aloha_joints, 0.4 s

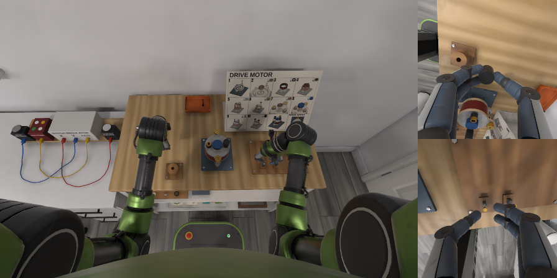R joints 14 -4 107 37 -109 86, 420 -252 946, 0 -7 -100, 1 -100 7, 22, tips 0 -20 146, 12 19 147, -12 19 147. L joints -9 -6 117 -13 -73 -161, 481 184 1002, 0 0 -100, 98 18 0, 16, tips 0 17 144, 12 -15 146, -12 -16 146. Torso joints 769. Base. Head 0 62. Camera 97 0 1756, 47 0 -88, 0 -100 0
[-0.150, -0.101, 2.050, -0.224, -1.279, -2.819, 0.13, 0.000, 0.017, 0.144, 0.012, -0.015, 0.146, -0.012, -0.016, 0.146, 0.248, -0.078, 1.875, 0.645, -1.906, 1.499, 0.17, 0.000, -0.020, 0.146, 0.012, 0.019, 0.147, -0.012, 0.019, 0.147, 0.769, 0.000, 0.000, 0.000, -0.001, 1.082]

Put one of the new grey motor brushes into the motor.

[-0.150, -0.101, 2.050, -0.224, -1.280, -2.819, 0.01, 0.000, -0.009, 0.132, 0.012, 0.010, 0.133, -0.012, 0.010, 0.133, 0.243, -0.076, 1.867, 0.640, -1.900, 1.497, 0.17, 0.000, -0.020, 0.146, 0.012, 0.020, 0.147, -0.012, 0.019, 0.147, 0.769, 0.000, 0.000, 0.000, 0.000, 1.082]
